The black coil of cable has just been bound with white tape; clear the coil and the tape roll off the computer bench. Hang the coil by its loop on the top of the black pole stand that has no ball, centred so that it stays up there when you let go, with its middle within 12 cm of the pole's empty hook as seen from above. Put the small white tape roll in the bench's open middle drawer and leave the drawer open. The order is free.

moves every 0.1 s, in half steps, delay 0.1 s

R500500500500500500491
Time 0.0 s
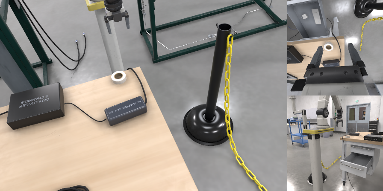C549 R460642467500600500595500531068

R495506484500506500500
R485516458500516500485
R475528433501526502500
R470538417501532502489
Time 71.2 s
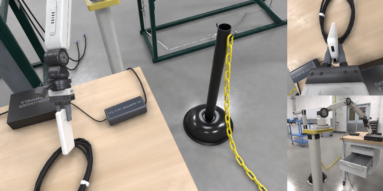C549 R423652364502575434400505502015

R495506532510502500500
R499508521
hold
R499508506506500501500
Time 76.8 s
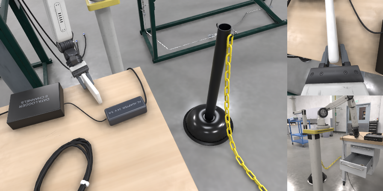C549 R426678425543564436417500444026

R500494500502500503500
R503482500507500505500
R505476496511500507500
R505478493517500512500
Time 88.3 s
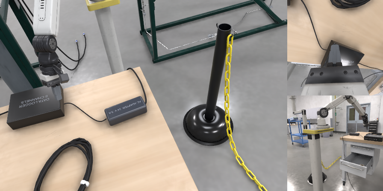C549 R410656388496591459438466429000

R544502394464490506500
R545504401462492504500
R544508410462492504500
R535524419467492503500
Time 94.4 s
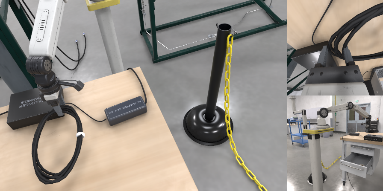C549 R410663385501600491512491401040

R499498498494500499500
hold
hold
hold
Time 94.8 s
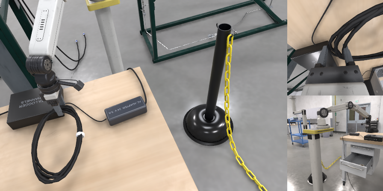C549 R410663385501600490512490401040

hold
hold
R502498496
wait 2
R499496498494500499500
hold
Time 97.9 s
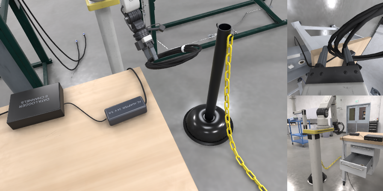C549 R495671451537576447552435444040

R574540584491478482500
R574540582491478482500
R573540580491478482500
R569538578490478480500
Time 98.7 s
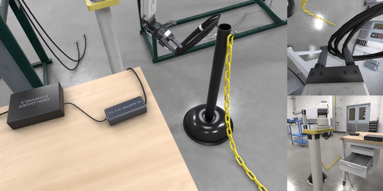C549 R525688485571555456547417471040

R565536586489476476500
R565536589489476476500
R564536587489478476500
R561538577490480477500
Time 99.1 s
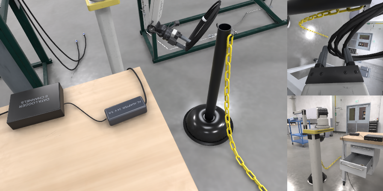C549 R539696504586539466536408486040

R558538564492482481500
R552536540494488487500
R544532517497494492500
R527520502
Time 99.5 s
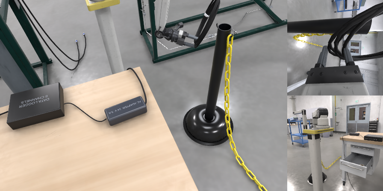C549 R551705517594525475525403496040

R510506500
hold
hold
R500498500500500497500
R502500499
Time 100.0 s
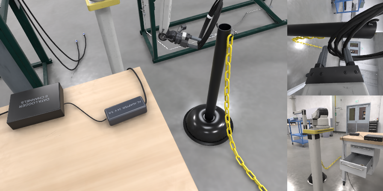C549 R555708518594524476524403496040

R515506496502500499500
R531516494
R542522495
R545526495
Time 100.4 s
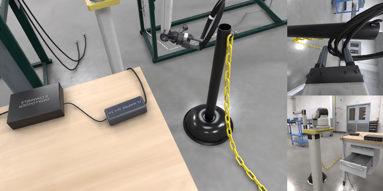C549 R558709517594524476524403495040

R543528494
R541530491
R527532489
R510536490
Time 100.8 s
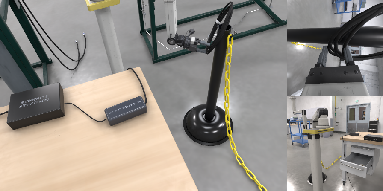C549 R568716515594525476524403495040

R497536492
R492536493
R491532495
R492530496
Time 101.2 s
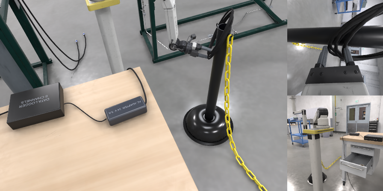C549 R568724514594524476524403495040

R492528499
R490526500
R493514501
R496504501500500497500
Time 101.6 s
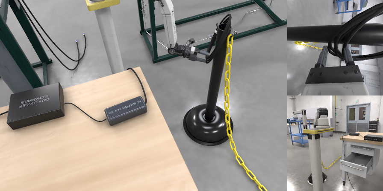C549 R567730513594524476524403495040

hold
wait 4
R501498502
hold
hold
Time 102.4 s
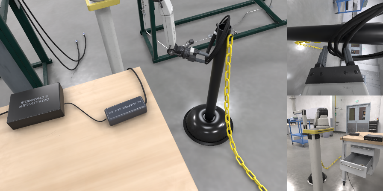C549 R566731513594524476524403495040

hold
R500498500500500500528
hold
hold
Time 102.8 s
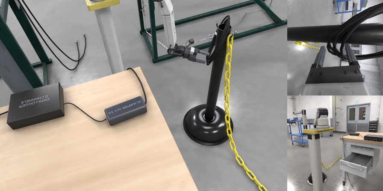C549 R566730513594524476523403495063

hold
R493500501
R477494506
R463488508
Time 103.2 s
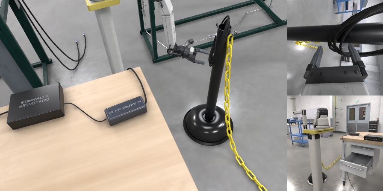C549 R565730514594524476524403495068

R456486509
R452486510
R445482510
R441478513
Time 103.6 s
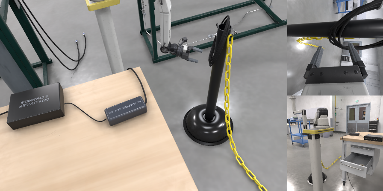C549 R555727516594524476524403495068

R446478512
R459482509
R478492504
hold
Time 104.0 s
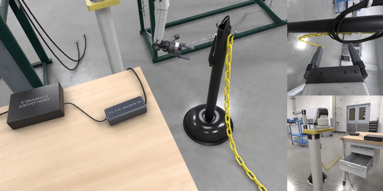C549 R545723518594524476524403495068

hold
hold
R500500500
hold
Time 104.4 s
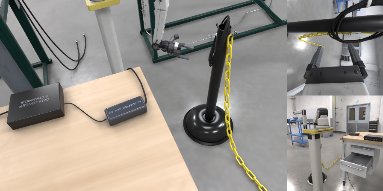C549 R545723518594524476523403495068

hold
hold
hold
hold
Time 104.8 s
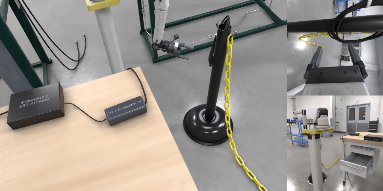C549 R545723518594524476524403495068

done
